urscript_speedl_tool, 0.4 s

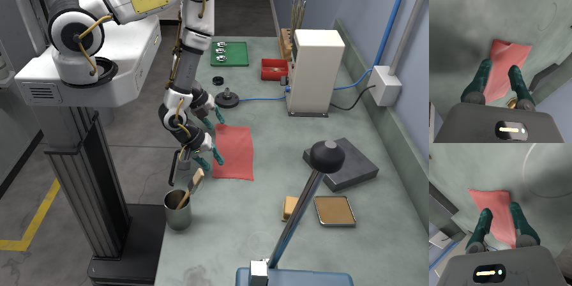R -12 660 657, 51 86 -1, -86 51 3, 30. L -4 659 843, 51 86 -1, 86 -51 -3, 30. Camera 704, -1 67 75, 100 1 0

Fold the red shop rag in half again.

speedl(in_tool([-0.001, -0.028, -0.023, -0.44, 0.00, -0.02]), a=5) # right
rq_move(150) # right
speedl(in_tool([0.001, 0.029, -0.024, 0.44, 0.00, -0.01]), a=5) # left
rq_move(150) # left
